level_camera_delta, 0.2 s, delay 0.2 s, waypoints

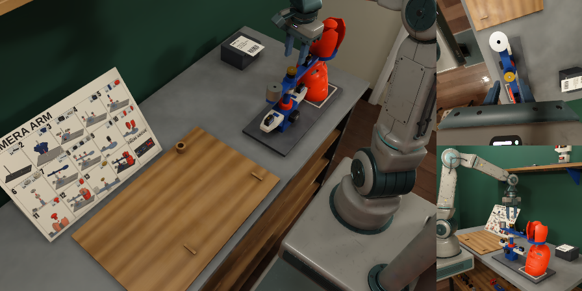R 216 649 843, 1 100 0, -65 0 76, 39. Base. Camera 946, 0 78 63, 100 0 0

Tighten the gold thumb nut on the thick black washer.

R500509500500500500500 B500500500
